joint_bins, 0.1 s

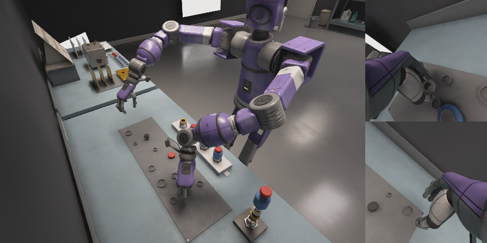R joints 112 52 -119 80 84 -34 25, 592 -300 161, -1 0 -100, 98 17 -1, 50, tips 15 14 124, 23 79 126, 6 79 126, -10 40 66. L joints 98 25 -118 71 56 -72 115, 588 211 63, 1 0 -100, -61 -79 0, 26, tips 15 -25 124, 24 -66 126, 6 -65 125, -10 -40 61. Torso joints 518. Base. Camera 814 573 789, -41 -64 -65, -83 55 -2

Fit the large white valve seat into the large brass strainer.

128 128 128 128 128 128 128 134 128 128 128 128 128 128 128 128 128 128 128 128 134 131 128 149 123 125 124 29 128 128 128 128 128 128 128 128 128 128 127 126 128 128 128 128
